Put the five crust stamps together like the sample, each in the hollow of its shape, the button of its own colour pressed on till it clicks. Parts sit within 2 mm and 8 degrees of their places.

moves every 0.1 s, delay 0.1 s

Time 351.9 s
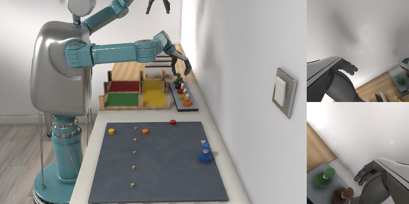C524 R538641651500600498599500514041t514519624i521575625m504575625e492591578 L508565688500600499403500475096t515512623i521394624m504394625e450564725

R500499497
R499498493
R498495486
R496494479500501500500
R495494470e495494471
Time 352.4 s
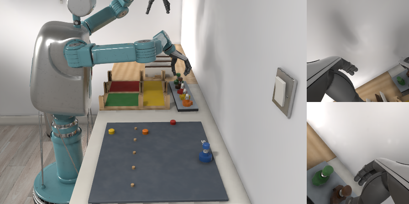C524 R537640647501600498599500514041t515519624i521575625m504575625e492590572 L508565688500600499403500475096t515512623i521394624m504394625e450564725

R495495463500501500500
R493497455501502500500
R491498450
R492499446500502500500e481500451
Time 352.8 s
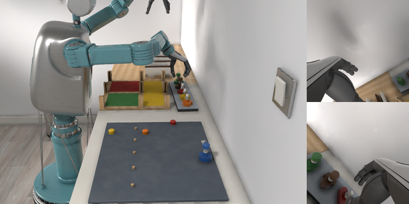C524 R535638630501600499599499512041t515519624i521575625m504575625e487590555 L508565688501600499403500475096t515512623i521394624m504394625e450564725

R493500445500502500500
R491501445500503500500
R489500446
R490501447500502500500e467503459
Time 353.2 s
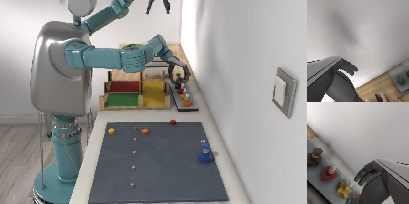C524 R531638608502600499600498509041t515519624i521575625m504575625e476591535 L508565688500600499403500475096t515512623i521394624m504394625e451565725

R492501448501502501500
R493501448501502501500
R492500448500502500500
R493500451500502500500
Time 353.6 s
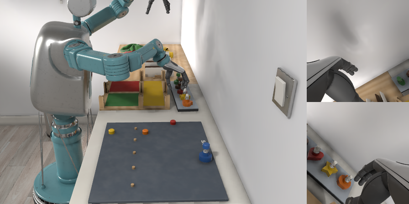C524 R528638586502600501600498506041t515519624i521575625m504575625e461594520 L508565688500600499403500475096t515512623i521394624m504394625e450565725

R494500455500502500500
R494500458500502500500
R494501461500502500500
R495505465
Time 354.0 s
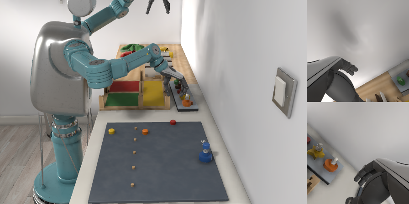C524 R525638567502600501600498504041t515519624i521575625m504575625e447596512 L508565688500600499403500475096t515512623i521394624m504394625e450565725

R496510470500501500500
R496515474
R496518477
R497518480
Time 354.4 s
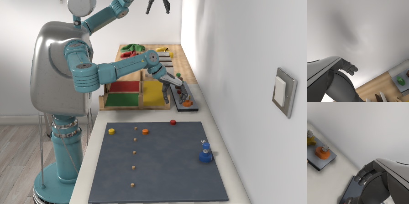C524 R523643555502600501600498502041t515519624i521575625m504575625e438598509 L508565688500600499403500475096t515512623i521394624m504394625e450565725

R498518484
R499517489
R499516493
R500514497
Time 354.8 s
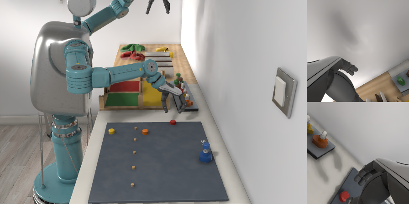C524 R522650549502600501600498502041t515519624i521575625m504575625e435598509 L508565688500600499403500475096t515512623i521394624m504394625e450565725

R500513499
R500510501
R500508501
R500506500
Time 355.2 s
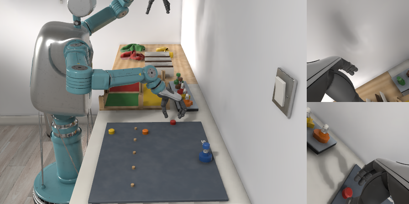C524 R522655549502600501600498502041t515519624i521575625m504575625e435599509 L508565688500600499403500475096t515512623i521394624m504394625e450565725

R500504500
hold
hold
hold
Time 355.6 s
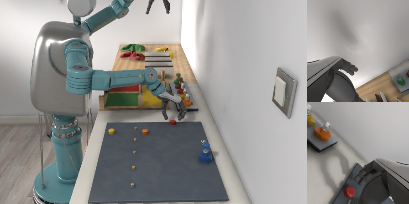C524 R522657549502600501600498502041t515519624i521575625m504575625e435599509 L508565688500600499403500475096t515512623i521394624m504394625e450565725

R500501500
R500503500
R500506499
R500509499
R500510499
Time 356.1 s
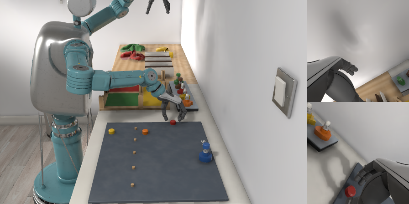C524 R522659548502600501600498502041t515519624i521575625m504575625e436599509 L508565688500600499403500475096t515512623i521394624m504394625e450565725

R501509499
R501506499
R500504500
hold
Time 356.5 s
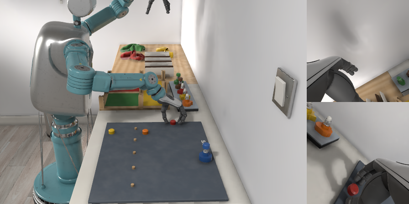C524 R522661548502600501600498502041t514519624i521575625m504575625e436599509 L508565688500600499403500475096t515512623i521394624m504394625e450565725

hold
Rt501499500
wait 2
R500501501t501506500i500495500m500495500
Rt501512500i500490500m500489500
Ri500489500m500488500
Rt501502500i500499500m500499500
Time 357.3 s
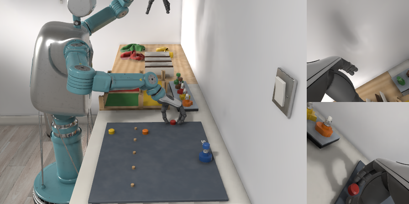C524 R522661548502600501600498502028t515525624i521569625m504568625e436599509 L507565688500600499403500475096t515512623i521394624m504394625e450565725

Rt500506498i500496499m500499499
Rt501509498i500494499m500498499
R500501500t501510498i500493499
Rt501506499i500495499
